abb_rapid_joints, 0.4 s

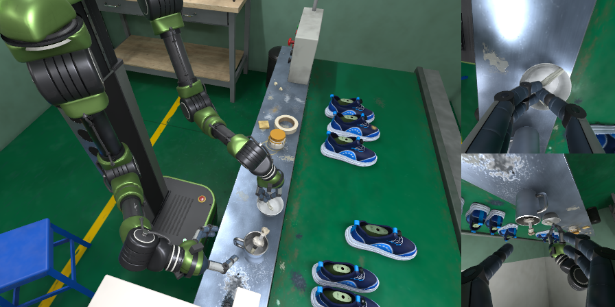R joints 47 -8 120 -128 73 12, 460 -345 937, 47 67 -57, -82 58 0, 79, tips 0 -49 145, 12 48 147, -12 48 146. L joints -39 20 83 -28 -74 -135, 546 -86 821, 0 1 -100, 100 9 0, 0, tips 0 5 146, 12 -2 147, -12 -4 147. Torso joints 606. Camera 573 -612 1680, -19 61 -77, 96 29 -1
T_ROB_R: MoveAbsJ [47.2,-8.1,120.3,-128.4,72.7,12.0], vmax, fine, tool0;
T_ROB_R: g_MoveTo 79.4;
T_ROB_R: Set_thumb [0.0,-48.7,145.3];
T_ROB_R: Set_index [11.5,47.6,146.6];
T_ROB_R: Set_middle [-11.5,47.9,146.3];
T_ROB_L: MoveAbsJ [-38.5,19.6,83.1,-27.9,-73.6,-135.3], vmax, fine, tool0;
T_ROB_L: g_MoveTo 0.0;
T_ROB_L: Set_thumb [0.0,4.9,146.1];
T_ROB_L: Set_index [11.5,-1.9,146.8];
T_ROB_L: Set_middle [-11.5,-4.0,147.4];
Set_torso [605.7];

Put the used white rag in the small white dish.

T_ROB_R: g_MoveTo 80.1;
T_ROB_R: Set_thumb [0.0,-48.2,145.3];
T_ROB_R: Set_index [11.5,48.0,146.6];
T_ROB_R: Set_middle [-11.5,47.7,146.3];
T_ROB_L: MoveAbsJ [-38.5,19.5,81.1,-28.2,-71.7,-134.3], vmax, fine, tool0;
T_ROB_L: Set_thumb [0.0,-7.1,140.5];
T_ROB_L: Set_index [11.5,7.0,142.3];
T_ROB_L: Set_middle [-11.5,6.4,143.0];
